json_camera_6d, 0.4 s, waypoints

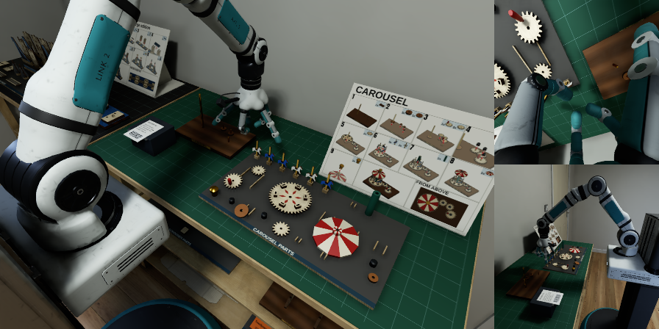R 10 -116 948, -1 76 65, 43 -58 69, 30, tips 0 -23 132, 110 -36 131, 13 18 133, -14 19 133, -110 -36 131. Base. Camera 644, 1 -76 -65
{"arm": {"position": [0.010, -0.116, 0.948], "rotation": [-0.902, -0.286, 0.324, 0.432, -0.584, 0.687], "gripper": 0.030, "thumb": [0.000, -0.023, 0.132], "index": [0.110, -0.036, 0.131], "middle": [0.013, 0.018, 0.133], "ring": [-0.014, 0.019, 0.133], "little": [-0.110, -0.036, 0.131]}, "base": [0.000, 0.000, 0.000]}

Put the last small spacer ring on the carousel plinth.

{"arm": {"position": [0.094, -0.028, 0.845], "rotation": [-0.925, -0.253, 0.284, 0.380, -0.595, 0.709], "gripper": 0.030, "thumb": [0.000, -0.023, 0.132], "index": [0.112, -0.037, 0.129], "middle": [0.013, 0.018, 0.132], "ring": [-0.014, 0.018, 0.133], "little": [-0.112, -0.036, 0.129]}, "base": [0.000, 0.000, 0.000]}
